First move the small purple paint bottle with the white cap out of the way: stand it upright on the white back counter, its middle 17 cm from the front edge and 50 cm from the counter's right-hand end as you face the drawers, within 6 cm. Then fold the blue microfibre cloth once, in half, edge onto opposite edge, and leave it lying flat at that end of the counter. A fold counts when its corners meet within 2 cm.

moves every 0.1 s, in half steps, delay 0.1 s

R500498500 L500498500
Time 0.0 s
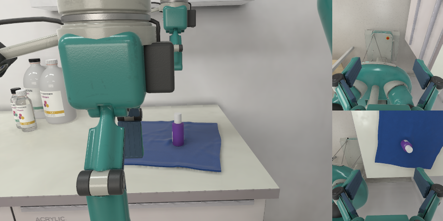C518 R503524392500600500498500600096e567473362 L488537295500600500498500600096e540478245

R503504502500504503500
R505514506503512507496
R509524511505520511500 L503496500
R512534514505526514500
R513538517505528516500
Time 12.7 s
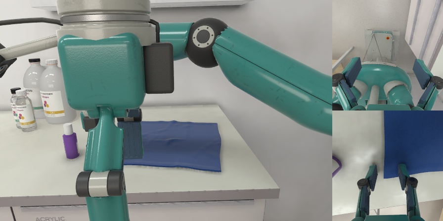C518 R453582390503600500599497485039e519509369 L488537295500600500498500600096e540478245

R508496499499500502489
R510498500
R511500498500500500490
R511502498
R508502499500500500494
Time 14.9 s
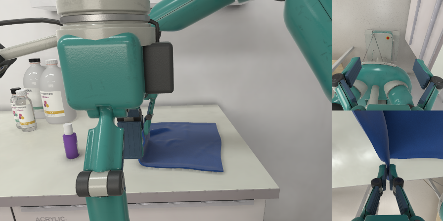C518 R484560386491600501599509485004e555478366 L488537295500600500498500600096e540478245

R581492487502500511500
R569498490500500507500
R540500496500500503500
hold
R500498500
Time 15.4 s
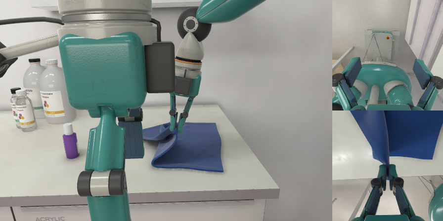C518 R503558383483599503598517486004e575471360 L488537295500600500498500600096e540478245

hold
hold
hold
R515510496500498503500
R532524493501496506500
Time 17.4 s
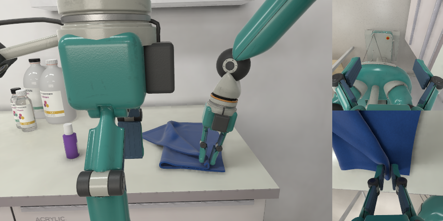C518 R522579380479598502597521490019e580470358 L488537295500600500498500600096e540478245

hold
hold
R500494500
R500472500500498500500
R498448503501494498500
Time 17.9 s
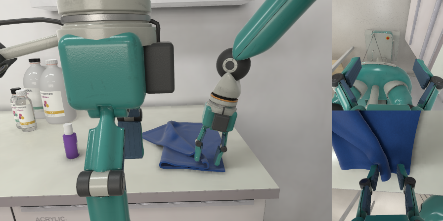C518 R522578380479598502597521490037e580470358 L488537295500600500498500600096e540478245

R487440515501484496500
R471448531502476494505
R456468547503470492500
R447488556503466492504
R445494556503466492500
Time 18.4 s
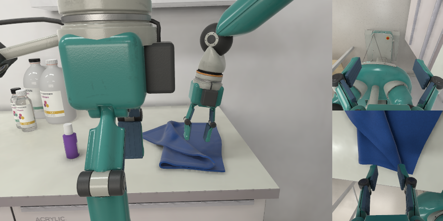C518 R514566388484599500598516511042e580470358 L488537295500600500498500600096e540478245

R443494555503466492500
R443496555503466492500
R442500557505466494500
R441502561505466494500
R437502563506466492505
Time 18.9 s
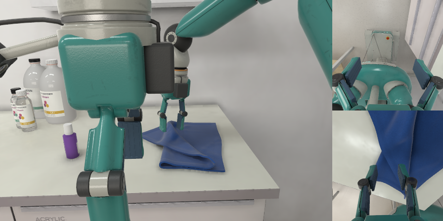C518 R496566406493600499588507546041e558481372 L488537295500600500498500600096e540478245

R436506565506466492500
R437510563505466494500
R440512563505468494500
R445510559505470494496
R457506546504478495500
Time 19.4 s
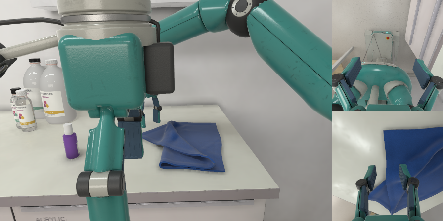C518 R479569423501600501570499572045e537500381 L488537295500600500498500600096e540478245

R471502531504486498500
R485496517503492500500
hold
hold
hold
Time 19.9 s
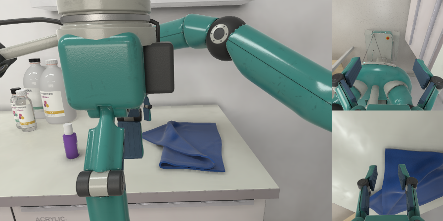C518 R475570427502600502564497577042e531508383 L488537295500600500498500600096e540478245

hold
hold
R502518501499506502500
R502538501499510502500
R502542501500510500500
R502536501500508500500
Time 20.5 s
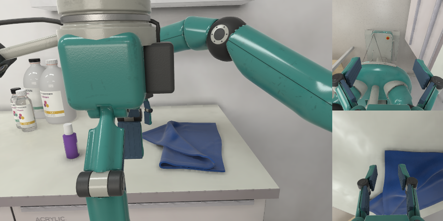C518 R475574427502600501567498574042e531508383 L488537295500600500498500600096e540478245

R503528500
R503522500
hold
R500500500
hold
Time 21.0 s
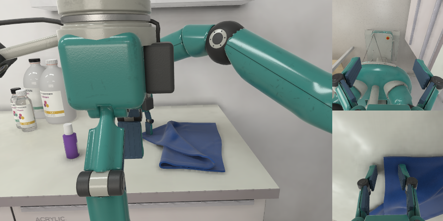C518 R476582427502600501570498572042e531510384 L488537295500600500498500600096e540478245

hold
R502498501500502500492
R503498502
R506496505500500500485
R508496506
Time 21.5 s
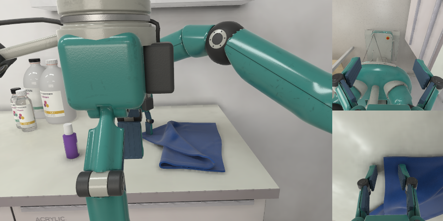C518 R476582428502600501570498571036e531510385 L488537295500600500498500600096e540478245

R508498506500500500482
R507498507
R507500507500500500490
R508502506
R506502505500500500493
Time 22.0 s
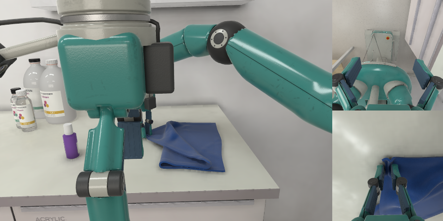C518 R478582430502600502570497571011e532510385 L488537295500600500498500600096e540478245

R506504505500500500494
R505504504
R503504502
hold
hold
R515478506499504502490
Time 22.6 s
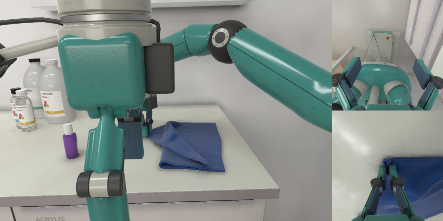C518 R478582430501600502570498571006e533510386 L488537295500600500498500600096e540478245

R531456512499510502500
R542440513499518504500
R551432512498524506500
R555438515497530508500
R557448517496534509500
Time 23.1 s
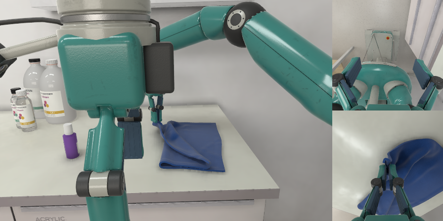C518 R488569433497600501580502559005e541501385 L488537295500600500498500600096e540478245

R559458518494534508500
R560464516495534506500
R559472518497534508500
R558478519497532508500
R559488521497532508500
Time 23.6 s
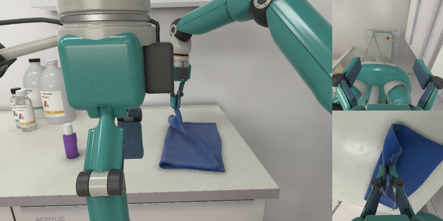C518 R506560439488599499595511527004e557490383 L488537295500600500498500600096e540478245

R558494519497534508500
R551498515497530508500
R541500512498524506500
R523500506498514503500
hold
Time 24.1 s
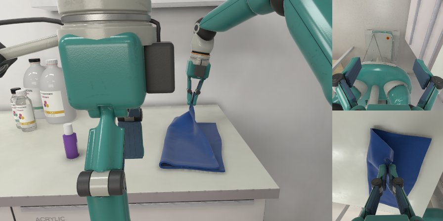C518 R518560443482598500598518503004e564486382 L488537295500600500498500600096e540478245

hold
hold
hold
hold
R520512507500510503500
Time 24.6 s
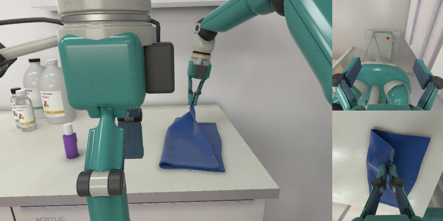C518 R518560443482598500598518503004e564486382 L488537295500600500498500600096e540478245

R541526515501518506500
R552538520499518504500
R555548520500512503500
R543550516
R531542512500502500500
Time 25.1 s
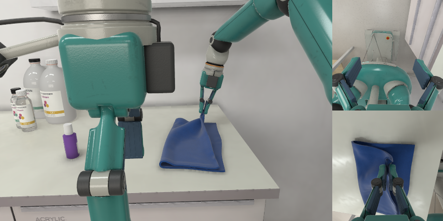C518 R530572447479598503597521492004e568487384 L488537295500600500498500600096e540478245

R523536506
R515530503
R509516501
R504504501
hold
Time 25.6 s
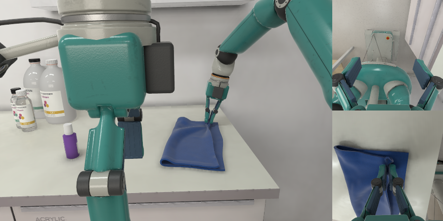C518 R534579448479598502597521491004e569489387 L488537295500600500498500600096e540478245

hold
R500498500500500500532
hold
hold
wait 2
R500496500
